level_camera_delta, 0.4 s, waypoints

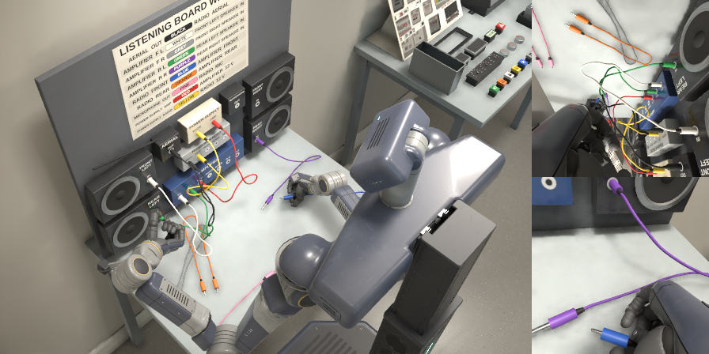R 108 1572 1146, -41 90 -14, -15 9 99, 12, tips 17 28 106, 18 66 107, 6 43 74, -10 41 66, -22 39 60. L -230 1241 853, 4 -13 99, -39 -91 -10, 12, tips 18 -28 106, 18 -67 108, 7 -44 74, -10 -40 66, -21 -39 59. Base. Camera 1571, 2 79 62, 100 -2 0

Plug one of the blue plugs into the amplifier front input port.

R500500500500500500493t500505500i500496500m500501499r500500500l500500499 L500500500500500500499t500500500i500500499m500500500r500500500l500500500 B500500500
